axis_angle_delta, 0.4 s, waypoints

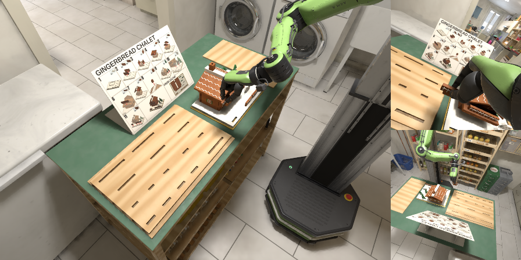R 361 -502 206, 17 -19 -97, -5 -98 18, 0, tips 16 37 124, 17 55 126, 6 45 62, -10 43 56. Base. Camera 952 -214 836, -50 -36 -78, -58 82 -1

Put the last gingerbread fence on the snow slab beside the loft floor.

position: 0.0 0.0 0.0; rotation: 0.92 0.40 0.08 0.1; thumb: 0.2 0.9 -0.3; index: 0.1 -0.9 -0.4; middle: 0.0 0.0 0.0; ring: 0.0 0.0 0.0
base: -8.4 0.0 -0.2
